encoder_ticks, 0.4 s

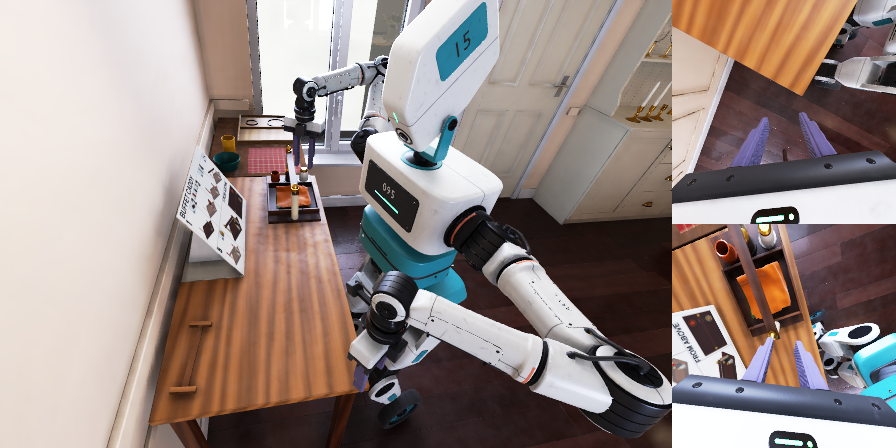R joints 53 138 -42 137 -57 84 143, 182 -430 259, 0 0 -100, -72 69 0, 38. L joints 116 70 -110 130 -80 88 -12, 340 280 178, 0 0 -100, -94 -33 0, 55. Torso joints 331. Base. Camera 601 499 837, -41 -65 -64, -88 47 9
2645,3615,1569,3606,1396,2999,3671,38,3367,2840,797,3523,1134,3049,1908,55,331,0,0,2048

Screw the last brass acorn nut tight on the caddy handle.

done
